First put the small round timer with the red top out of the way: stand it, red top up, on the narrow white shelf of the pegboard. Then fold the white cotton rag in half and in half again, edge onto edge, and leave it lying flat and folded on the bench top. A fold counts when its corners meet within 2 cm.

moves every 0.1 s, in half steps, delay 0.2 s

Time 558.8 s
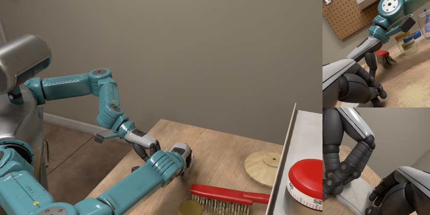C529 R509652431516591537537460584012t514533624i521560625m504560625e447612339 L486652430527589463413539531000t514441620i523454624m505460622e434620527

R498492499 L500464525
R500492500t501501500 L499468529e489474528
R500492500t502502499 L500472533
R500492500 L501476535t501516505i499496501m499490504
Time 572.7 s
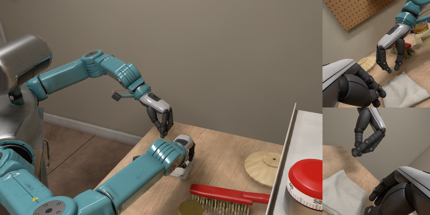C529 R511646430517593534540462583011t515534625i521560625m504560625e447609340 L494637456510596472410520539000t513443619i522451625m505460619e428605540

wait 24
R500502500 L508502500498500501500
R498504501 L516504498496500501500
L524506496494498502500
R498504501 L532508496490498501500
R499504502498498501500 L537512492488498501500
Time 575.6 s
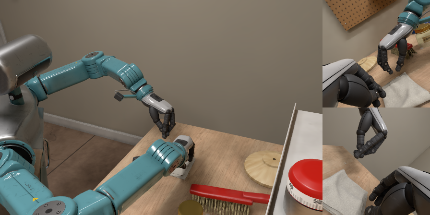C529 R510646430517593534540462583011t515534625i521560625m504560625e447609340 L496637455509595471410520538000t513444619i521451625m505460619e428606539

R497506503 L541514489488498501500
R497506503 L538516486485498500500
R496506501 L535516483485498500500
R498506501 L534516481490498501500
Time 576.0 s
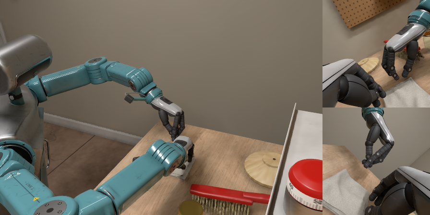C529 R510647431516593533539463584011t515534625i521560625m504560625e448609340 L504640453509592463409523535000t513444619i521451625m505460619e431611536

R498506501 L533514477492498500500
R498506501501498502500 L532514471494498500500e510510458
R498506501 L531516469494498500500
R498506501500500500500 L527518470494500500500t502510504
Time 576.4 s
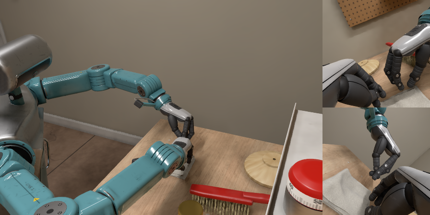C529 R509648431516593533539463584011t515534625i521560625m504560625e448610340 L511643448508589456409525532000t513444619i521451625m505460619e433616530

R498508501 L524522473494500500500
R498506501 L519524478496498499500
R498506501 L512526482
R498504501 L508524490
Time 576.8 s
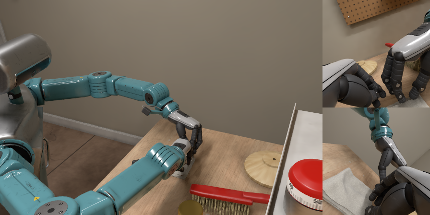C529 R509650431515593533539463584011t515534625i521560625m504560625e448610340 L517647442508587452409526531000t513444619i521451625m505460619e435619520

R500504500 L505520495
R500502500
L502504499
hold
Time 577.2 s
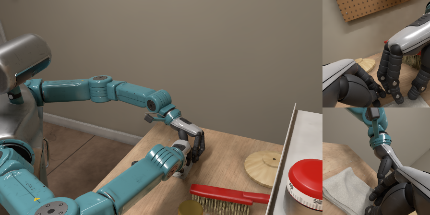C529 R509651431515593533539463584011t515534625i521560625m504560625e448610340 L518652440509587452408526531000t513444619i521451625m505460619e436622516

L500500500
hold
hold
hold
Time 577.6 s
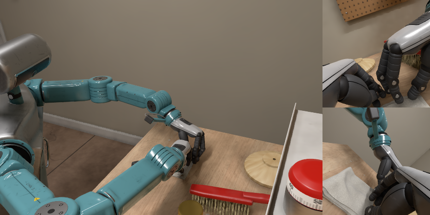C529 R509651431515593533539463584011t515534625i521560625m504560625e448610340 L518652440509587452408526530000t513444619i521451625m505460619e436623516

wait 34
L499504498
L501510496
L501512496
L501510498
hold
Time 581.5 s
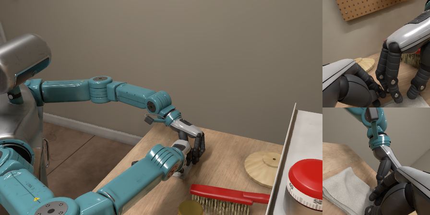C529 R509651431515593533539463584011t515534625i521560625m504560625e448610340 L518653439509587452408526530000t513444619i521451625m505460619e436623516

Lt503499502i499509496m500497504
hold
hold
hold
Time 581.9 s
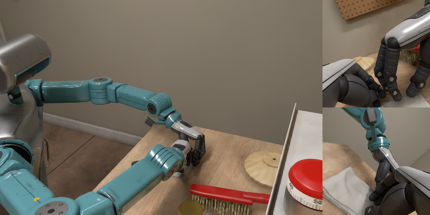C529 R509651431515593533539463584011t515534625i521560625m504560625e448610340 L518654439509587452408526530000t513444619i522452625m505460620e436624515

L500502500
L500504500
hold
hold
L500506500
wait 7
R500504500
R500506500
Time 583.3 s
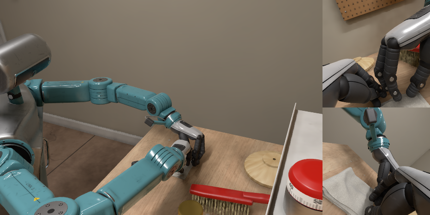C529 R509651431515593533539463584011t515534625i521560625m504560625e448610340 L518654439509587452408526530000t514444621i523452625m505460621e436624516

R500508500
R500506500
R500504500
hold
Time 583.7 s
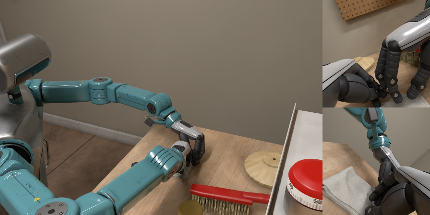C529 R509652431515593533539463584011t515534625i521560625m504560625e448610340 L518654439509587452408526530000t514444621i523452625m505460621e436624516

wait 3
R502502499
R502504499
hold
R500504500
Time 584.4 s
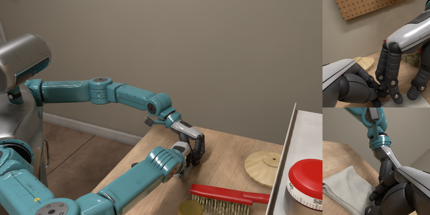C529 R509652431515593533539463584011t515534625i521560625m504560625e448610340 L518654439509587452408526530000t514444621i523452625m505460621e436624516

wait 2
Rt500498499
R499504498t500498500
R499504496
R499502496
R499502496t500497501
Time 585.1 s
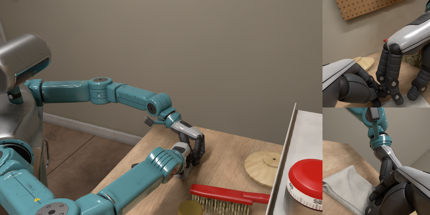C529 R508653431515593533539463584010t515534624i521560625m504560625e448611339 L518654439509587452408526530000t514444621i523452625m505460621e436624516

R499502496t500496501
R499502496
R501502496t500495501
R501502496
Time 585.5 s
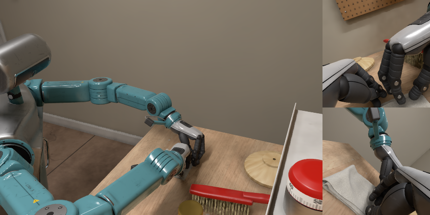C529 R508653430516593533539463584009t515535624i521560625m504560625e447611339 L518654439509587452408526530000t514444621i523452625m505460621e436624516

R499504496t500495501
Rt499495501
Rt499494501
hold
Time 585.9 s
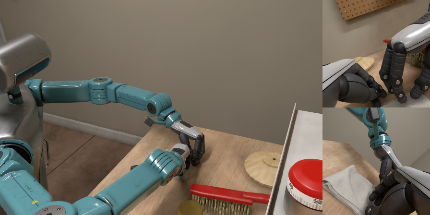C529 R508653430516593533539463584010t515535624i521560625m504560625e446611338 L518654439509587452408526530000t514444621i523452625m505460621e436624516

Rt500493502
hold
Rt500493502
hold
Rt500492502
hold
hold
hold
Rt500492501
hold
Rt500491501
hold
Rt500492502
Rt500492502
hold
hold
hold
hold
Rt500492502
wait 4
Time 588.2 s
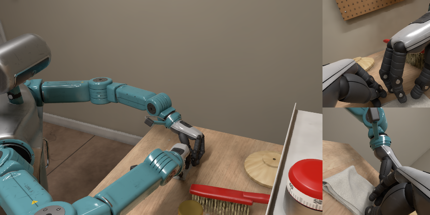C529 R508652430516593534539463584012t515533624i521560625m504560625e446611338 L518654439509587452408526530000t514444621i523452625m505460621e436624515

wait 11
Rt500491501
hold
hold
hold
R501504496
hold
R498504494
Rt500493501
R499504496
R501504496
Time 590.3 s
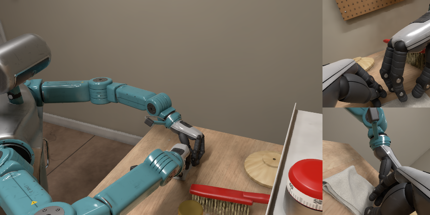C529 R508652429516593533539463584013t515532624i521560625m504560625e446612338 L518654439509587452408526530000t514444621i523452625m505460621e436624515

R500504494t500494502
hold
Rt499495502
hold
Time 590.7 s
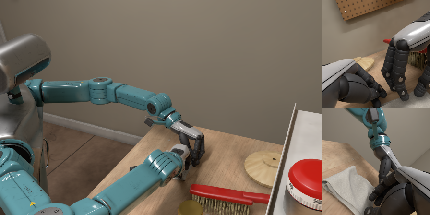C529 R508652428516593533539463584013t516532624i521560625m504560625e445612337 L518654439509587452408526530000t514444621i523452625m505460621e436624516

hold
Rt499494501
hold
Rt498494500
hold
hold
Rt498495501
hold
hold
Rt499495501
hold
hold
Rt499496501
hold
hold
hold
hold
hold
hold
hold
Rt500496501
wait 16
Rt499497501
hold
hold
hold
Rt499496501
hold
hold
hold
hold
L502500499
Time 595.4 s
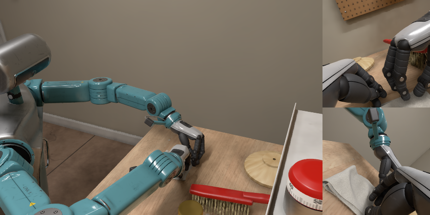C529 R507652428515593533539463584011t515534625i521560625m504560625e445612337 L518654439509587452408526530000t514444621i523452625m505460621e436624516

L502498499
L501496498
L502492499
L500490500e501488502
L495492503
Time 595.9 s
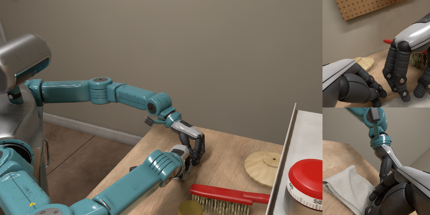C529 R508652428515593533539463584011t515533625i521560625m504560625e445612337 L518653439509587452408526530000t514444621i523452625m505460621e436624515

L491494504e498484517
L489498507
L489500507
L493504504t501513503i498498500m499489504
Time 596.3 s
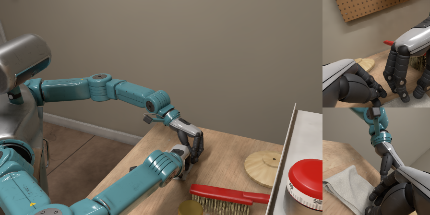C529 R508652428515593533539463584011t515533625i521560625m504560625e445612337 L517651439509587452408526530000t514444621i523452625m505460621e436621517

L497506503
L498508499
L498508501
L500506500t502510504i499501499m499490505
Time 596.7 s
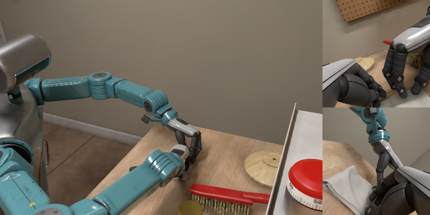C529 R508652428515593533539463584011t515533625i521560625m504560625e445612337 L516652440509587452408526530000t513444620i522451625m505460620e435621520

L502506499t503499501i498510496m500496504
Rt499496500
Lt503499501
hold
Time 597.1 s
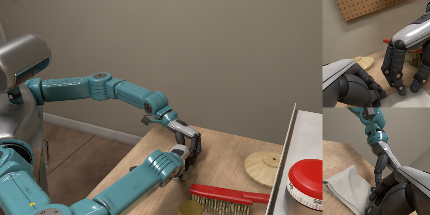C529 R508652428515593533539463584011t515533625i521560625m504560625e445612337 L515653440509587452408526530000t513445620i521452625m505461620e435621520

hold
R500504500 Lt503498500
hold
Rt500496501
R502504499
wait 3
Rt500496502 L502502499
L502504499
hold
hold
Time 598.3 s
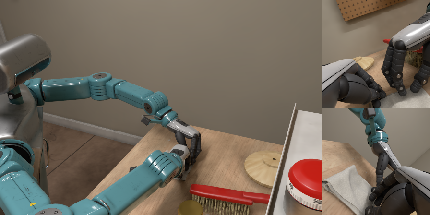C529 R508652428516593533539463584011t515533624i521560625m504560625e445612337 L516653440509587452408526530000t513444621i521451625m505461620e435621520

hold
L503504503
L503502505
R500504500 L506504507
Rt499495500 L506504507
L504504507
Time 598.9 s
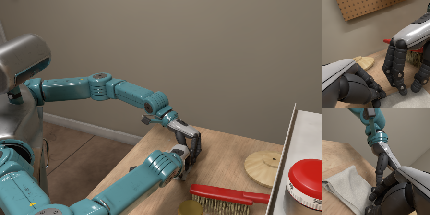C529 R507652428516593533539463584011t515534625i521560625m504560625e445612337 L516653441509587452408526530000t513444621i521451625m505461620e435622520

R502504499 L504504509
L504504509
L506504509
L507504511
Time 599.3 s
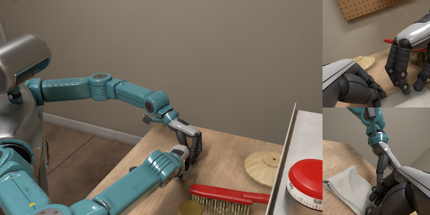C529 R507653428516593533539463584011t515534624i521560625m504560625e445612337 L516653442509587452408526530000t513444621i521451625m505461620e435622520

R500504500 L505504511
L505504513
Rt500494502 L505504511500500500500
R502504499
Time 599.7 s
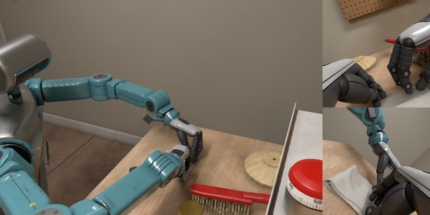C529 R507653428516593533539463584010t515534624i521560625m504560625e445612337 L517653443509587451408526531000t513444621i521451625m505461620e435622520

L503504503
hold
hold
hold
Rt500493501
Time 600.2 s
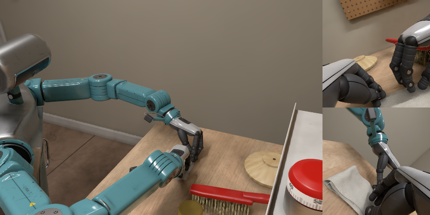C529 R508653428516593533539463584011t515534624i521560625m504560625e445612337 L518653444509587451408526530000t513444621i521451625m505461620e435623521

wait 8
Rt501493502
hold
hold
hold
hold
hold
hold
Rt500492501
hold
R500504500
hold
hold
R499506498
R499504498
hold
hold
hold
hold
Rt500493501
hold
Rt500494502
hold
hold
R500506500
hold
R500504500
hold
Rt500493501
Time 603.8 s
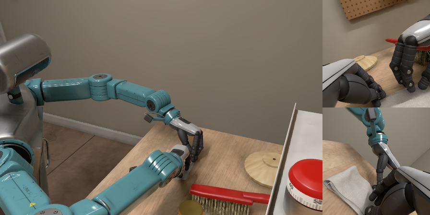C529 R507652428516593533539463584011t515534625i521560625m504560625e445612337 L518653444509587451409526530000t513444621i521451625m505461620e435623521

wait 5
Rt500494501 L502496499
L500486500
L498476499
L495472503
L493468512
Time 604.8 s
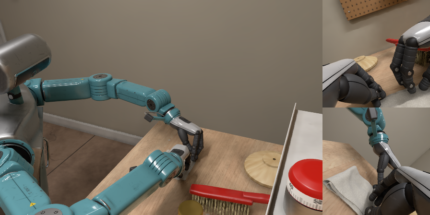C529 R508652428516593533539463584012t515533624i521560625m504560625e445612337 L518652444509587452408526530000t513444621i521451625m505461620e435622521

R502500499 L487468522
R500496500 L483472529
R500492500 L481474536t502511504i500499500m499489505
R500488500t500497500 L479476537t502512503
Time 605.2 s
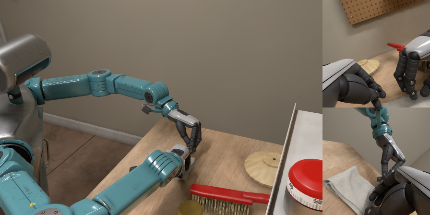C529 R508652428515593533539463584012t515532625i521560625m504560625e445612337 L516646446509587452408526530000t513444621i521451625m505461620e434619524

R500486500t501499500 L476478533i500499500
R500488500t500504499 L478482528504502501500e488478532
R502488501t500505499 L479484524510502499500t502511504i499500500
R504488501500502500500 L480486520514502498500t502510504
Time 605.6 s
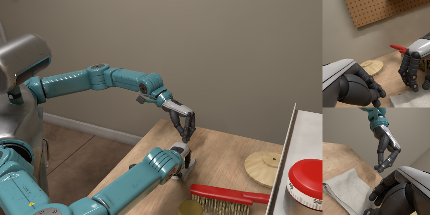C529 R507650428515593533539463584017t515528625i521560625m504560625e445611337 L511641454509587451409527530000t513445620i522451625m505460620e432616534

R504490501 L478488518516502500500t502509504i499500500
R507490502 L477490516516502500500t502508503i499501499m499490505
R507488502 L477488514516502500500
R509488504502502499500 L478492512514502498500
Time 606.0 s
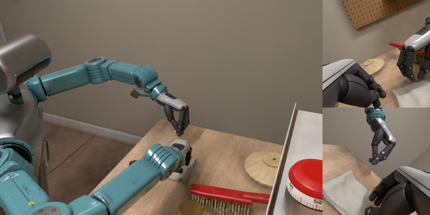C529 R508648428516593533540463584012t515532624i521560625m504560625e445611338 L507638459509591460409524534000t513445620i521451625m505461620e430611538

R509490504 L480494509512502499500
R509494504 L483498506510502499500
L489500505508500500500
R502498501 L495500503
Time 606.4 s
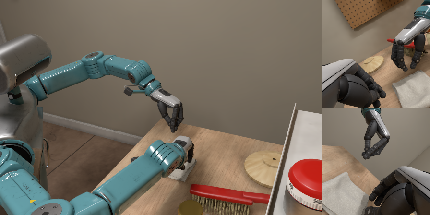C529 R510645429516593534541463583012t515533624i521560625m504560625e446610339 L502636462510595469410522537000t513445620i521451625m505461619e428606540

hold
hold
hold
hold
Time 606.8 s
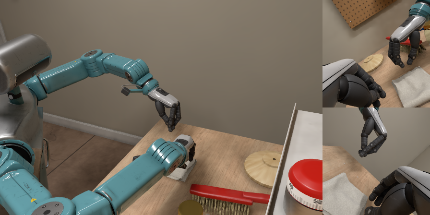C529 R511645429516593534541463583012t515533624i521560625m504560625e447609339 L501636463510596472410521538000t513445620i521451625m505461619e427605541

hold
hold
hold
hold
hold
hold
hold
hold
hold
hold
hold
hold
hold
Lt502507503
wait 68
Li500502499
hold
Lt502508504i500501500
hold
Lt502509504i499500500
Lt502510504i499500500m499490506
Li499500500
Lt502509504
Li499501499
hold
Lt502509503m499491505
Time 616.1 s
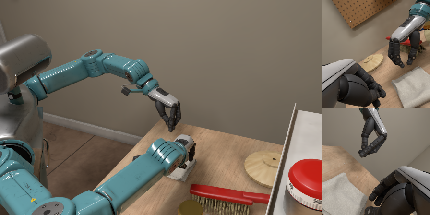C529 R511645429516593534541462583012t515533624i521560625m504560625e447610339 L501636463510596472410520538000t513445620i522451625m505460620e427605541

Lt502507503i499502500
hold
Lt502507503
Lt502509503i500501499
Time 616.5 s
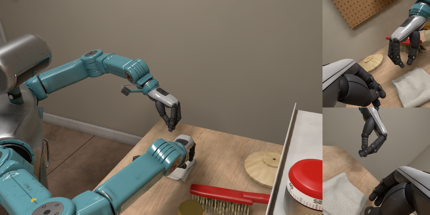C529 R511645429516593534541462583012t515533624i521560625m504560625e447610339 L501636463510596472410520538000t513444620i521451625m505460620e427605541

hold
Lt502508503i499501499
Lt502505502i499503499m499492504
Lt502504502
